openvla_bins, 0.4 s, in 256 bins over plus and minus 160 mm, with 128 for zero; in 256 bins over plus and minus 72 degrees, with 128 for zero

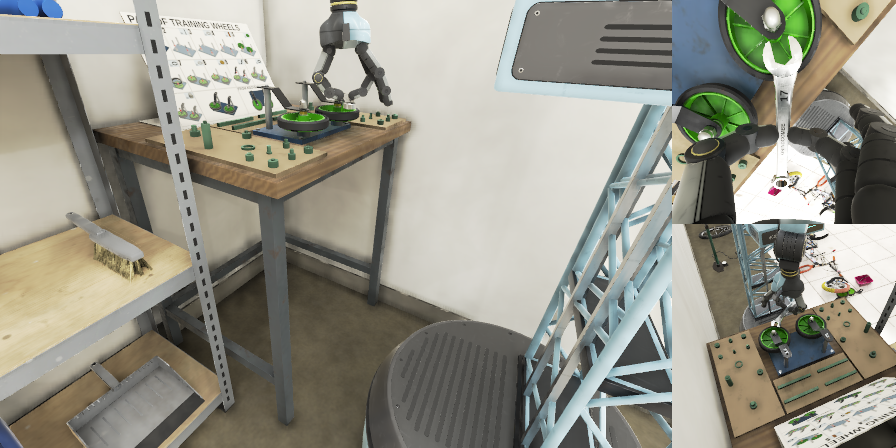R 26 -305 779, 5 88 48, 100 -6 0, 10, tips 0 -19 158, 30 94 176, 0 14 161, -30 95 176. Base. Camera 1012, 3 -87 -49

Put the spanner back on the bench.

129 136 121 127 142 136 0 128 128 128 128 128 128 128 128 128 128 128 128 128 128 128
